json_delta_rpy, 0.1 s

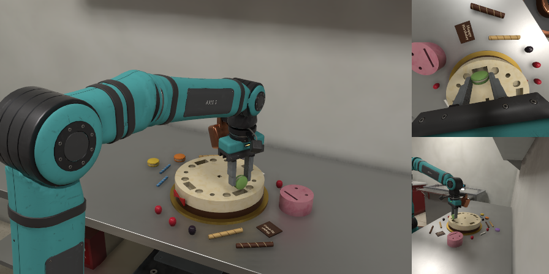R 659 -125 904, 0 0 -100, -82 57 0, 38. Camera -293 -430 1489, 83 35 -43, 39 -92 1

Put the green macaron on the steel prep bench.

{"arm": {"grip": 0.28}}
